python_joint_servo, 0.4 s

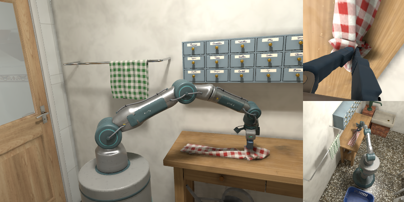R joints 106 60 57 18 55 20, -116 -756 907, 20 -22 -95, 68 -67 30, 2. Torso joints 186. Camera -977 181 1509, 90 -37 -25, -40 -92 -7
arm.servo_j([1.844, 1.048, 0.989, 0.315, 0.961, 0.349])
arm.gripper.move(0.002)
torso.move(0.186)

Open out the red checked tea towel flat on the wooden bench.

arm.servo_j([1.823, 0.853, 1.140, 0.172, 0.982, 0.447])
arm.gripper.move(0.000)
